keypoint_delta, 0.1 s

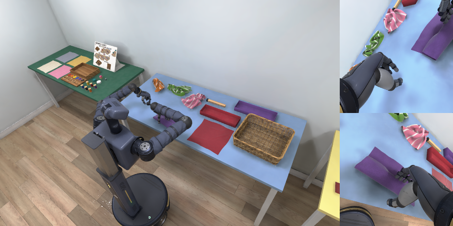R -193 1269 1261, -14 98 -14, 67 19 71, 68, tips 15 5 125, 21 88 126, 4 88 126, -13 88 122, -28 90 109. L -342 1234 1468, -8 100 -3, -92 -8 -39, 10, tips 15 -29 124, 15 -65 125, 6 -43 74, -10 -40 66, -21 -39 59. Base. Camera 1336, -7 69 72, 99 10 0

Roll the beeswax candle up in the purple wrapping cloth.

R483506480507508512517496517t500501500i500500500m500500500r500500500l500500500 L500500500496500498504501501t500500500i500500500m500500500r500500500l500500500 B500500500
